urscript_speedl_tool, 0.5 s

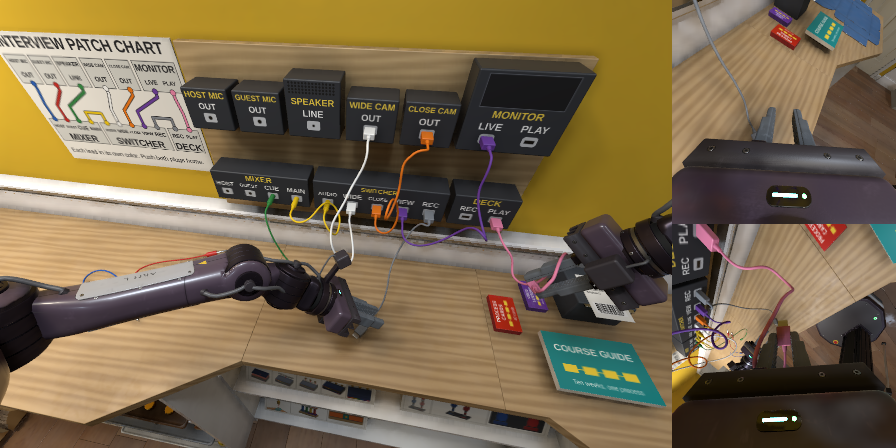R 317 381 260, -45 86 23, 52 47 -71, 19. L 77 550 294, 79 61 4, 23 -23 -95, 24. Base. Head -2 44. Camera 659, 0 70 72, 100 0 0

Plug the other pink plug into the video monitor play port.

speedl(in_tool([0.032, -0.033, -0.064, -0.11, 0.27, -0.35]), a=5) # right
rq_move(255) # right
speedl(in_tool([-0.008, -0.030, 0.024, -0.01, 0.04, -0.09]), a=5) # left
rq_move(200) # left
set_base([0.000, 0.000, 0.000])
set_head([0.00, 0.00])
